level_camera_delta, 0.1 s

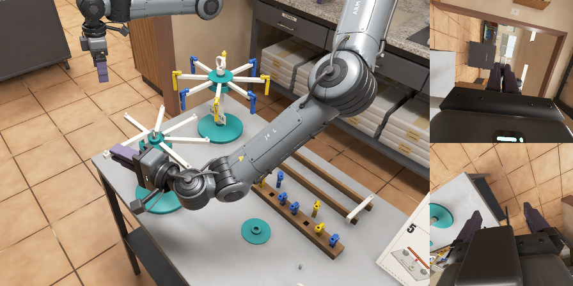R -372 570 962, -9 100 -3, -39 0 92, 94. L -226 548 557, -85 0 53, -1 -100 0, 11. Base. Camera 1594, 0 68 73, 100 0 0

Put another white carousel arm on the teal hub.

R500500499500500500500 L499505501500500500489 B500500500
